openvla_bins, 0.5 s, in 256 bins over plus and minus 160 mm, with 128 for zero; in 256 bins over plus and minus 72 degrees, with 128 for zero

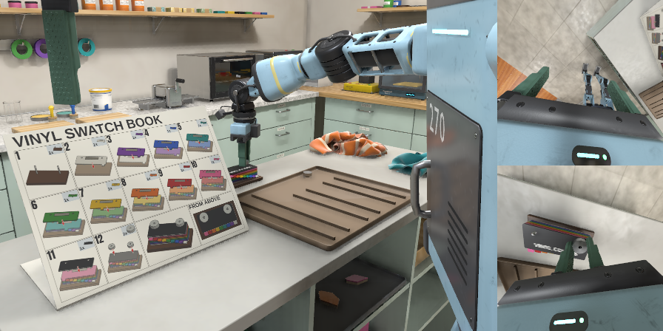R -13 -14 1288, 0 95 31, 32 -29 90, 24. L -165 -46 306, 0 95 31, 19 -30 93, 110. Base. Camera 434, 0 -95 -30

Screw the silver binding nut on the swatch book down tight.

128 128 128 128 128 128 89 128 128 128 128 128 128 255 128 128 128
